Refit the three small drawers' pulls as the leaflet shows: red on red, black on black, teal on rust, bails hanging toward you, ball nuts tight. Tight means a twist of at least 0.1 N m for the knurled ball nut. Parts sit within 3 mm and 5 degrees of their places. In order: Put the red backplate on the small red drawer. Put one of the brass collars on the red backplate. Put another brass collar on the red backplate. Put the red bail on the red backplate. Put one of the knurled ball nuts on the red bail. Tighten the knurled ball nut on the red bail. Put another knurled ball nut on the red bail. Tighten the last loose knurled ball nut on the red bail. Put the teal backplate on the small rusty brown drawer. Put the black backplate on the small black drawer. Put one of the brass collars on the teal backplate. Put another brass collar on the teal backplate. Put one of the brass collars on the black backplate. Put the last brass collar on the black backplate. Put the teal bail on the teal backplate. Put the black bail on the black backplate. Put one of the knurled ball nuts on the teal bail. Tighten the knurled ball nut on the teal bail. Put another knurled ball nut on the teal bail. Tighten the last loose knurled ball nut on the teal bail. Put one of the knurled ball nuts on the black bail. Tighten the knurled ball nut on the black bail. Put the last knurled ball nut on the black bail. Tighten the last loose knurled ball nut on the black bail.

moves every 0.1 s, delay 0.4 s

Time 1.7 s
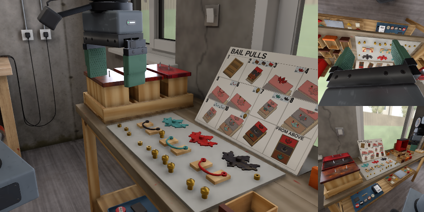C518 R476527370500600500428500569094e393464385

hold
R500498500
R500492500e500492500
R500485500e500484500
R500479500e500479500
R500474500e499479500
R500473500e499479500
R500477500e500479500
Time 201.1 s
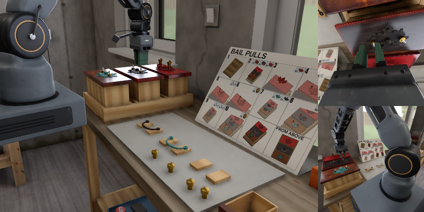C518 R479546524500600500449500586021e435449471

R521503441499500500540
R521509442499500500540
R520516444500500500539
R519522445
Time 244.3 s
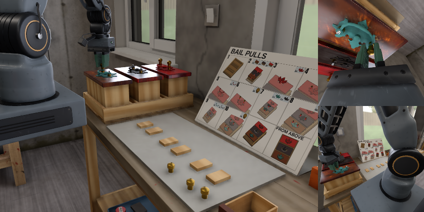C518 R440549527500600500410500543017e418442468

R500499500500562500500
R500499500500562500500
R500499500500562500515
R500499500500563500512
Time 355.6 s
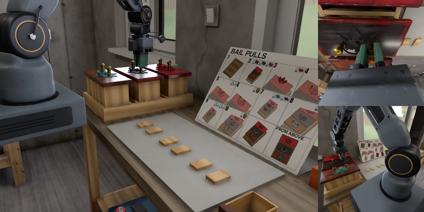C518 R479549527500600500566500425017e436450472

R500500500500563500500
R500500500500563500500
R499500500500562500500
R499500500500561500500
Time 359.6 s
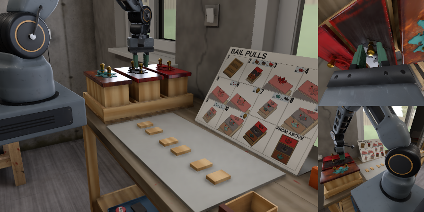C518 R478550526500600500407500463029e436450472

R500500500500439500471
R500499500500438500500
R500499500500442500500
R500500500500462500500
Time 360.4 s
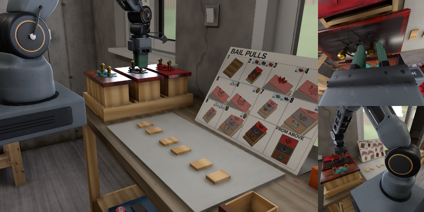C518 R478550527500600500555500417029e436450472

hold
R500500500500525500500
R500499500500550500500
R500499500500562500500
R500499500500562500500
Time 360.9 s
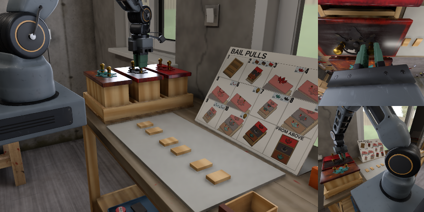C518 R478550527500600500565500424017e436450472

R500499500500562500500
R500499500500562500500
R500500500500562500500
R500500500500563500500
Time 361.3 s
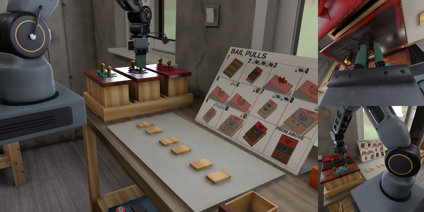C518 R478550527500600500515500401017e436450472

R500500500500562500500
R500500500500562500500
R500500500500562500500
R500500500500563500500
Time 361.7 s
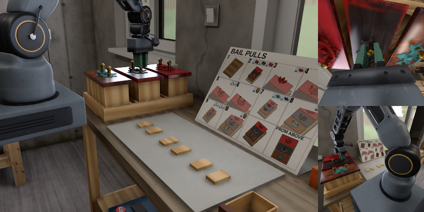C518 R478550527500600500424500435017e436450472

R500500500500562500500
R500500500500562500500
R500500500500562500500
R500500499500562500500
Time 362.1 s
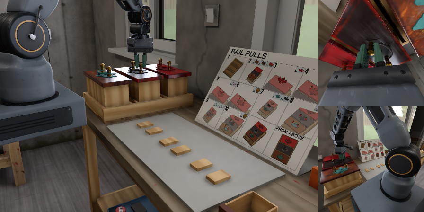C518 R478550527500600500402500519017e436450473

R500500499500563500500
R500500499500563500500
R500500499500562500500
R500500500500562500500
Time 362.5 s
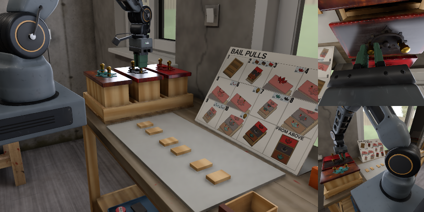C518 R479550527500600500453500588017e436450473

R500500500500563500500
R500500500500562500515
R500500500500562500512
R500500500500554500500
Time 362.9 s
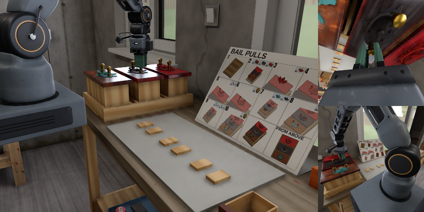C518 R479550527500600500530500595017e436450472

R500500500500513500500
R500500500500467500500
R500500500500443500500
R500500500500438500500
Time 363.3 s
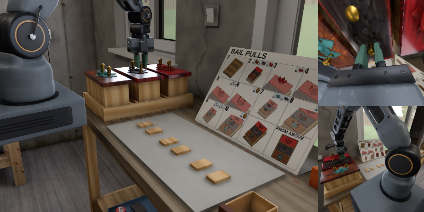C518 R479550527500600500593500536019e436450472

R500500500500438500500
R500500500500438500500
R500500500500438500500
R500500500500437500500
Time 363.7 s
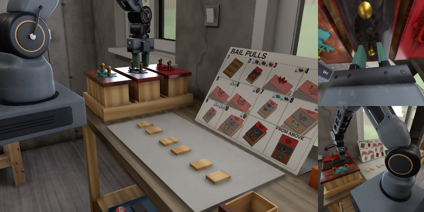C518 R479550526500600500583500556029e436450472

R500499500500438500500
R500499500500438500500
R500500500500438500500
R500501500500438500500
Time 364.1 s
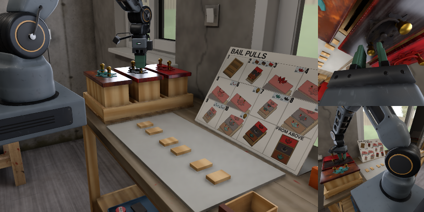C518 R478550527500600500496500600029e436450472

R500501500500438500500
R500500500500438500500
R500500500500437500500
R500500500500438500500
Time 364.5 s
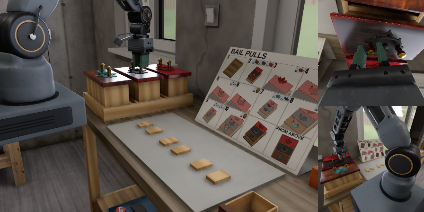C518 R478550527500600500427500568029e436450472

R500500500500438500500
R500499500500438500500
R500500500500438500500
R501500500500437500500
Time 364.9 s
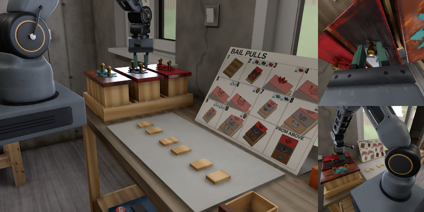C518 R478550527500600500404500474029e436450473

R501500500500438500500
R500499500501438500471
R500500499501438500500
R500500499500441500500
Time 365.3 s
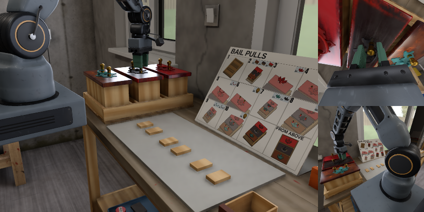C518 R478550527500600500460500408029e436450473

R500500500500463499500
R500500500500485500500
hold
hold
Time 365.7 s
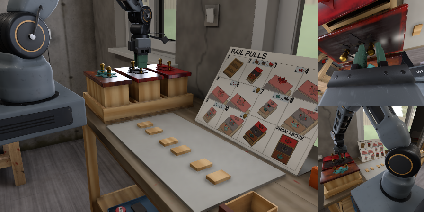C518 R479550526500600500547500412021e436450472

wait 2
R500500500500524500500
R500500500500547500500
R500500500500557500500
R500499500500557500500
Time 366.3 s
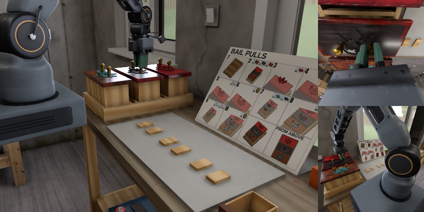C518 R479550527500600500566500425017e436450472

R500500500500557500500
R500500500500557500500
R500500500500558500500
R500500500500557500500
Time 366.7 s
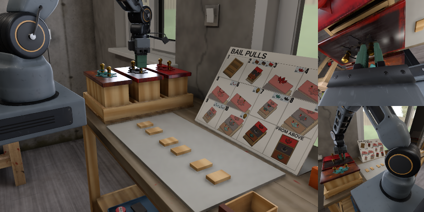C518 R479550526500600500518500402017e436450472

R500500500500557500500
R500500500500558500500
R500500501500557500500
R500500501500557500500
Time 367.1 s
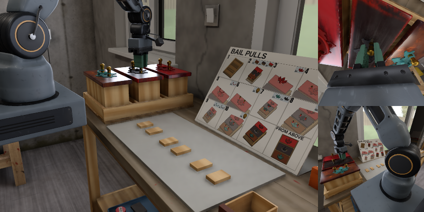C518 R479550526500600500448500415017e436450472

R500500500500558500500
R500500500500558500500
R501500500500558500500
R501500500500558500500
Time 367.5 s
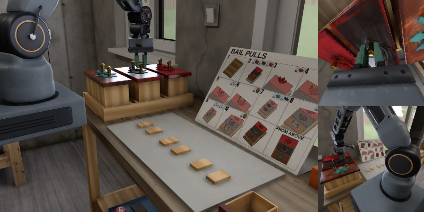C518 R479550526500600500402500480017e436450472

R501500500501558500500
R500500500501557500500
R501500500500557500500
R501500500500558500500
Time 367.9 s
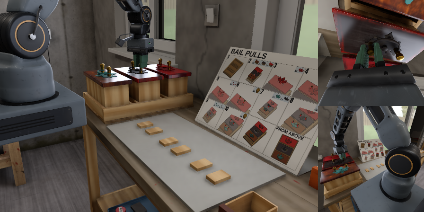C518 R478550526500600500426500567017e436450472

R500500500500558500500
R500500500500557500500
R500500500500558500500
R500500500500559500500
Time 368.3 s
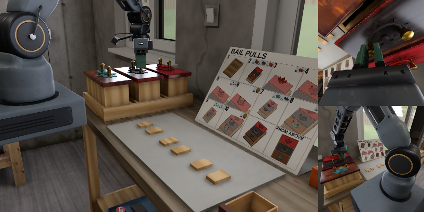C518 R478550526500600500499500600017e436450472

R500500500500559500500
R500501500500554500500
R500501500500535500500
R500501500500514500500
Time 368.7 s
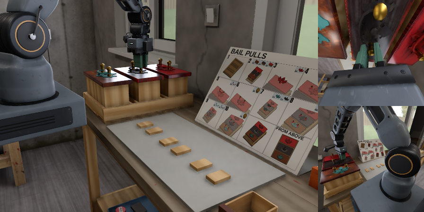C518 R478550527500600500573500568018e436450473

hold
hold
R500501500500500500515
R500501500500500500508
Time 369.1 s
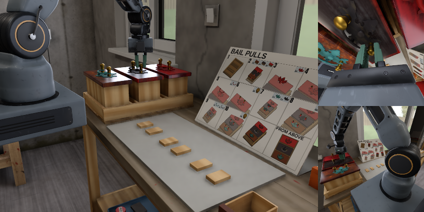C518 R479550527500600500600500504018e436450473

hold
hold
R500499500
R500496500
R500492500500499500500
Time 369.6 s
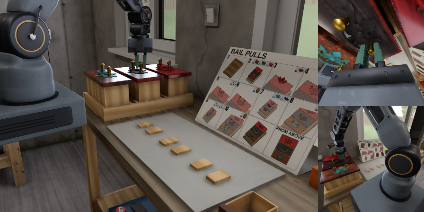C518 R479550527500600500600500501017e436450473

R500486500500495500500
R500479499500490500540
R497473496500482500540
R494471491500475500540
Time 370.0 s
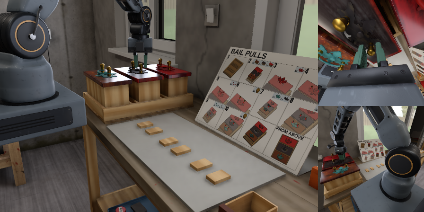C518 R479550527500600500600500501025e436450472

R489474485500467500540
R485477482500463500540
R484482480500465500540
R485486482500469500540
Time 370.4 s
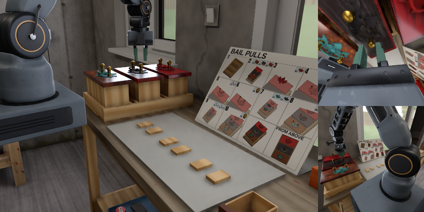C518 R478543526500600500599500511025e433447469

R489491487500478500540
R493495492499486500535
R497498496499493501500
hold
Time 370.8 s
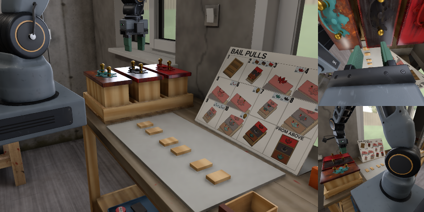C518 R472532519500600501580499560050e426441460

R500499500500500500500
hold
R500500500
hold
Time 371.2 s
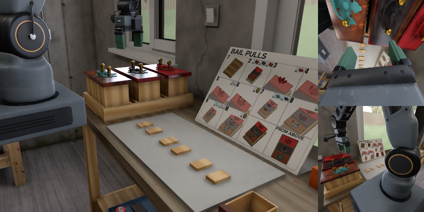C518 R469529515500600500563500578086e423439456

hold
hold
hold
hold
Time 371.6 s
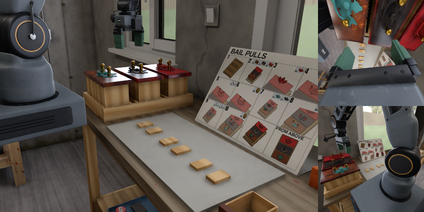C518 R469529515500600500563500578094e423439456

hold
hold
hold
hold
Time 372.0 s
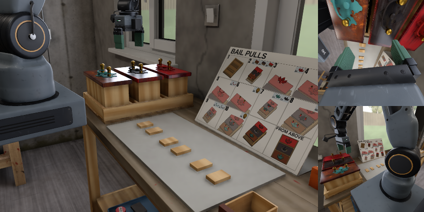C518 R469529515500600500563500578094e423439456

hold
hold
hold
hold
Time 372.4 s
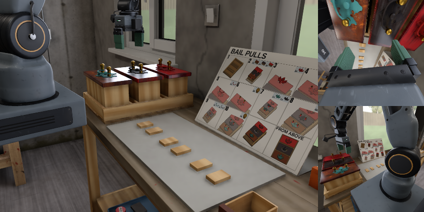C518 R469529515500600500563500578094e423439456

done
